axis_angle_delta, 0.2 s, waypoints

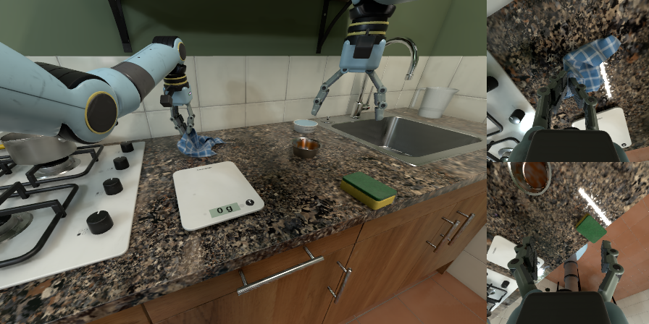R 642 6 170, 0 0 -100, 0 -100 0, 104. L 637 461 73, 14 5 -99, 33 -94 0, 2. Head 24 29. Camera 155 38 289, 80 36 -48, 41 -91 0

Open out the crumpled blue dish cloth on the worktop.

right position: 0.0 0.0 0.0
left position: -0.9 2.4 -2.3; rotation: -0.16 0.99 0.01 1.9; gripper: 0.0
